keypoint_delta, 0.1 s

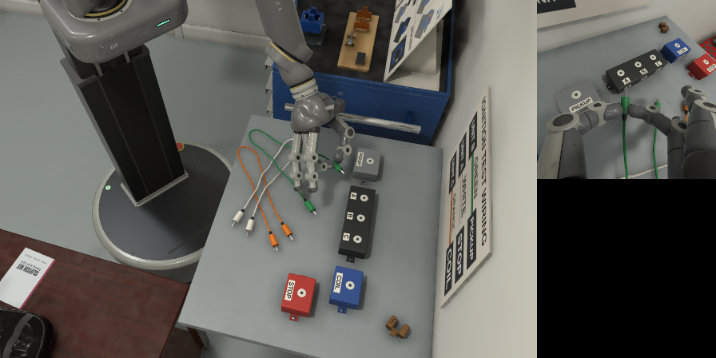R 138 896 636, 38 72 -58, -76 -11 -64, 7, tips 0 -18 158, 30 97 175, 0 12 161, -30 96 176. Base. Camera 976, -2 83 55, 100 2 0

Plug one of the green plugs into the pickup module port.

R502460489507507521516516532t500510494i500497501m500484490r500499500 B500500500
